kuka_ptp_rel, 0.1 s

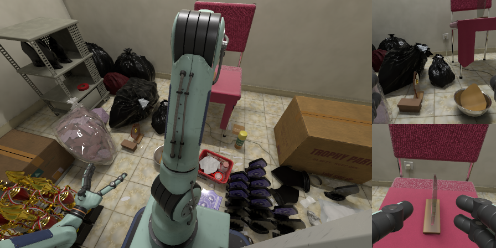R joints 124 2 38 92 -34 10 118, 79 -986 723, 0 -85 -52, -100 0 0, 59, tips 0 -41 176, 15 41 178, -15 41 178. L joints -21 78 1 103 92 75 -114, 468 -308 353, 2 -99 -11, -100 -2 -2, 152, tips 0 93 177, 15 -90 178, -15 -91 178. Torso joints 10. Camera -10 -76 1095, 17 -65 -74, -97 -26 0

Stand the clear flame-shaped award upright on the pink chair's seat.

R: PTP_REL {A1 0.22, A2 -0.02, A3 0.09, A4 -0.08, A5 0.98, A6 0.03, A7 -0.99}
R: GRIP(59.4)
